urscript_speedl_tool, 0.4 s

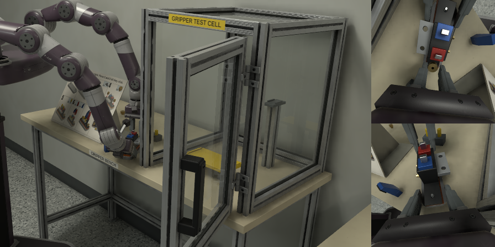R -208 691 1660, 18 61 77, 97 0 -24, 58. L -181 647 1774, -1 100 -1, -98 -1 21, 29. Base. Camera 711, 1 32 95, 100 -4 0

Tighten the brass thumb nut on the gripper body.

speedl(in_tool([0.000, 0.000, 0.000, 0.00, 0.00, 0.00]), a=5) # right
rq_move(146) # right
speedl(in_tool([0.000, 0.000, 0.033, 0.02, -0.01, -1.11]), a=5) # left
rq_move(177) # left
set_base([0.000, 0.000, 0.000])
